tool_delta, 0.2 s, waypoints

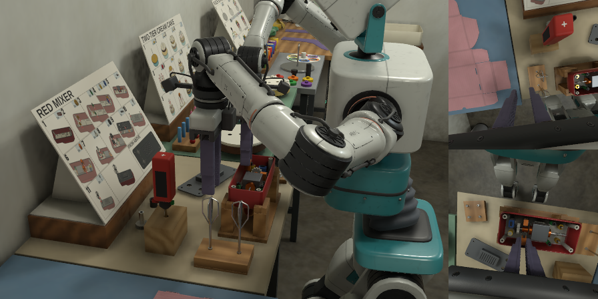R 63 589 1245, 0 100 0, -23 0 -97, 11. L -20 501 945, 0 100 0, 24 0 97, 30. Base. Camera 1549, 1 41 91, 100 -1 0

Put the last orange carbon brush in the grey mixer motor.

R501500504500500501489 L500500500500500500500
